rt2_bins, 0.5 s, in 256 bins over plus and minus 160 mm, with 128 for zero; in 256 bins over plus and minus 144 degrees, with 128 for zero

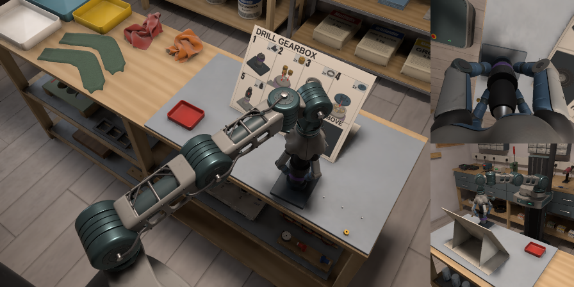R 619 -71 131, 0 0 -100, 87 -50 0, 67, tips 0 -43 157, 43 0 158, 0 43 158, -43 0 158. Camera 13 -276 1063, 46 39 -80, 59 -81 -6

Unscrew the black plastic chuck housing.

0 128 128 128 128 128 87 170 128 136 129 123 128 128 128 124 128 132 128 128
